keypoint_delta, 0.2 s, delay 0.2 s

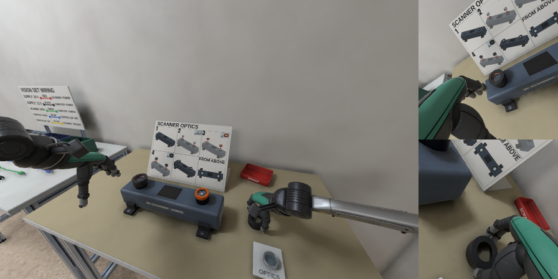R 165 456 338, 0 100 0, -24 0 97, 50, tips 15 14 124, 24 80 125, 7 78 125, -10 43 56, -22 42 51. L -315 281 316, 0 100 0, -10 0 -100, 96, tips 15 12 123, 21 -106 124, 4 -106 125, -13 -107 122, -28 -104 102. Base. Camera 475, -1 40 92, 100 1 0

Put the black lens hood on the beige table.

R499480501503501494497501506t500496500i500504500m500502500r500500499l500500500 L500500500 B500500500
